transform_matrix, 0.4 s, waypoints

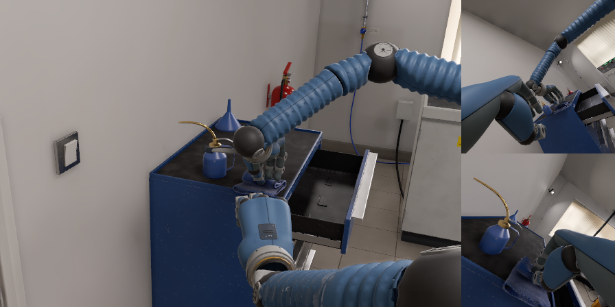R 776 -356 197, -1 -41 -91, -1 -91 41, 0, tips 26 60 198, 37 83 201, 7 82 198, -22 81 194. L 649 75 247, 32 -70 -64, -27 58 -77, 35, tips 26 -45 198, 37 -105 200, 7 -105 199, -22 -106 194. Camera 411 1042 840, 30 -88 -37, -94 -33 4
right matrix: 1.000 -0.005 -0.007 0.776 -0.008 -0.914 -0.406 -0.356 -0.004 0.406 -0.914 0.197; gripper: 0.000; thumb: 0.026 0.060 0.198; index: 0.037 0.083 0.201; middle: 0.007 0.082 0.198; ring: -0.022 0.081 0.194
left matrix: -0.907 -0.268 0.325 0.649 -0.421 0.578 -0.698 0.075 0.000 -0.770 -0.638 0.247; gripper: 0.035; thumb: 0.026 -0.045 0.198; index: 0.037 -0.105 0.200; middle: 0.007 -0.105 0.199; ring: -0.022 -0.106 0.194

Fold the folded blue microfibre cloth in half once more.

right matrix: 0.999 -0.045 -0.017 0.780 -0.048 -0.913 -0.404 -0.372 0.003 0.405 -0.915 0.204; thumb: 0.030 0.092 0.185; index: 0.035 0.061 0.192; middle: 0.008 0.075 0.194; ring: -0.022 0.080 0.193
left matrix: -0.907 -0.269 0.325 0.649 -0.421 0.580 -0.697 0.075 -0.001 -0.769 -0.639 0.247; gripper: 0.034
